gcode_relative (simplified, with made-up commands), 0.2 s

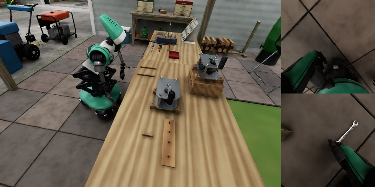R 354 -168 75, 3 73 -68, 13 -68 -72, 28, tips 55 104 74, 27 140 101, 4 153 102, -17 145 97, -40 123 85. L 178 376 271, 0 -88 -47, 0 -47 88, 21, tips 17 -22 107, 17 -72 108, 6 -44 74, -10 -40 66, -22 -39 59. Base. Camera 728 -1362 1447, -11 78 -62, 98 18 5

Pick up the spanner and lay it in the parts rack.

T1 G91 G1 X0.1 Y0.1 Z-0.4 A0.0 B0.0 C0.0 S27.2
T2 G91 G1 X0.0 Y0.0 Z0.0 A0.0 B0.0 C0.0 S20.7
